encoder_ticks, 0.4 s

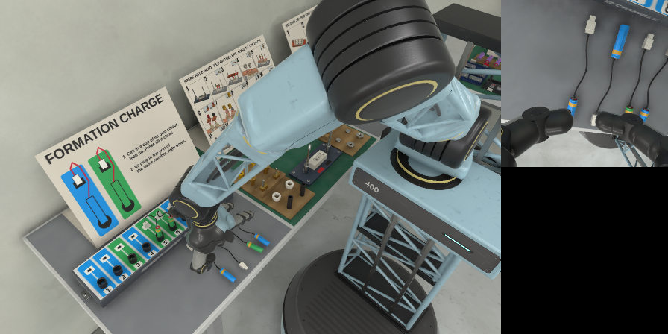R joints -6 48 -41 124 45 32 93, 477 -266 83, -16 -6 -99, -93 -32 17, 23, tips 0 -24 157, 30 124 157, 0 22 160, -30 125 157. Torso joints 579. Base. Camera 779 184 915, -48 -52 -70, -74 67 1
1980,2591,1579,3458,2557,2414,3110,23,0,-24,157,30,124,157,0,22,160,-30,125,157,579,0,0,2048

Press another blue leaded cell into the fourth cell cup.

1998,2641,1618,3453,2636,2400,3174,23,0,-24,157,30,124,157,0,22,160,-30,124,156,579,0,0,2048
